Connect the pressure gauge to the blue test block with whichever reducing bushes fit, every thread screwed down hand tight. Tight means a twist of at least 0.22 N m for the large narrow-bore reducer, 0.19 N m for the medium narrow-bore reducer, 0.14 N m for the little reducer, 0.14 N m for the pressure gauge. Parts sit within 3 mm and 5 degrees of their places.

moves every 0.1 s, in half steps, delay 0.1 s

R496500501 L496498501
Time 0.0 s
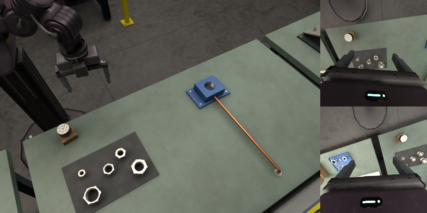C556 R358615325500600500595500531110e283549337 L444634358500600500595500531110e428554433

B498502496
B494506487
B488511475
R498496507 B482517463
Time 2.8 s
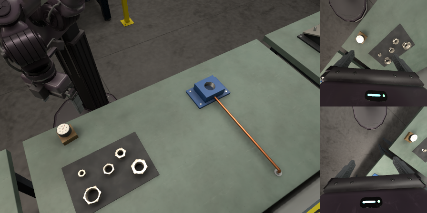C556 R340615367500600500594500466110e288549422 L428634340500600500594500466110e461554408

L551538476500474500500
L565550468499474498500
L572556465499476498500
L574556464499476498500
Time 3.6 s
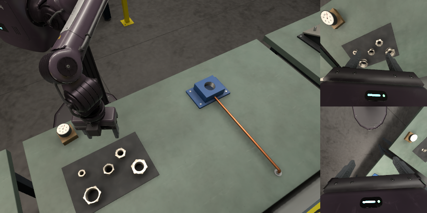C556 R340615367500600500594500466110e288549422 L458657324500600501600500505072e468565397

L573560463500476500500
L570562464500474500500
L559562470497474499500
L549558476497476499500
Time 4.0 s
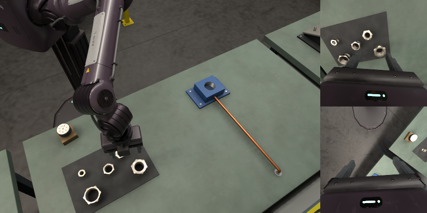C556 R340615367500600500594500466110e288549423 L474671316499600501597500525072e469573388

L533548485497476499500
L517538493497476499500
L506526498499480498500
L500514500499488498500
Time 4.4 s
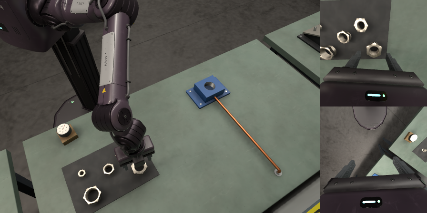C556 R340615367500600500594500466110e288549423 L481682312500600500591500542072e471582382

hold
L497498503498498501500
L500498504
L500498504500500500500
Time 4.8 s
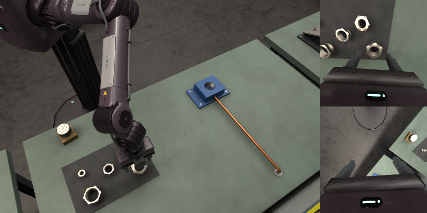C556 R340615367500600500594500466110e288549423 L481683312500600500589500546072e471583382

hold
hold
hold
hold
L498496505
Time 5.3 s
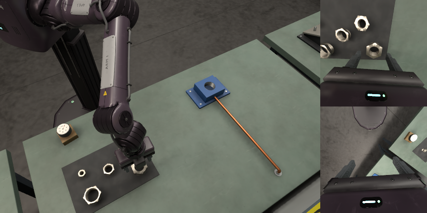C556 R340615367500600500594500466110e288549423 L481684312500600500589500546072e471583382

L497494508
hold
hold
hold
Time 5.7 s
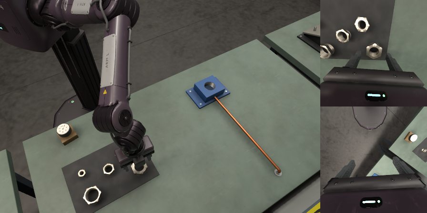C556 R340615367500600500594500466110e288549423 L481683312500600500589500546072e471583382

L501514502
L501530504
L501536504500502500500
L501530504
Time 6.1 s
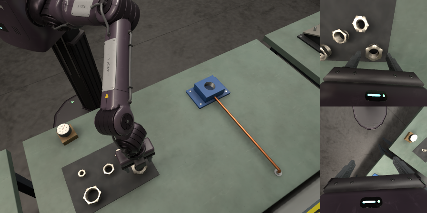C556 R340615367500600500594500466110e288549423 L481687312500600500589500546072e472585381

L500522504
L497512503
L498504505
hold
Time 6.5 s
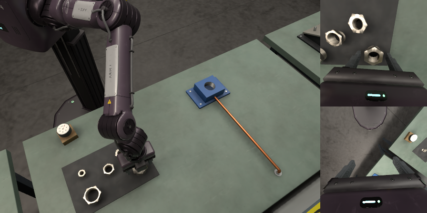C556 R340615367500600500594500466110e288549423 L481693312500600500589500545072e472588380

L499498503
L499498503500500500460
L500498504500500500460
L500496504500500500460
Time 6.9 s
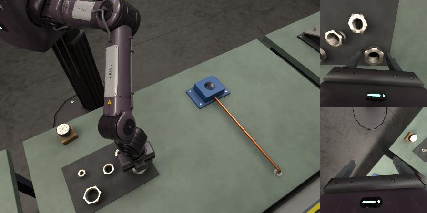C556 R340615367500600500594500466110e288549423 L481693312500600500589500545072e472588380

L500496504500500500460
L499496503499500498460
L499498503499500498490
L499498503498500501490
